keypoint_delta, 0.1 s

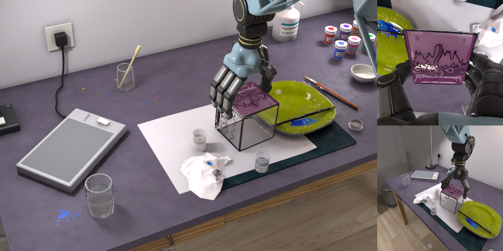R 174 885 1179, 0 100 0, -85 0 -52, 118, tips 0 -74 176, 30 67 178, 0 68 178, -30 68 178. Camera 1000, 2 64 77, 100 -3 0

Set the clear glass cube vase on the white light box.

R498485500487500492513501508t500525502i500486501m500486501r500485501
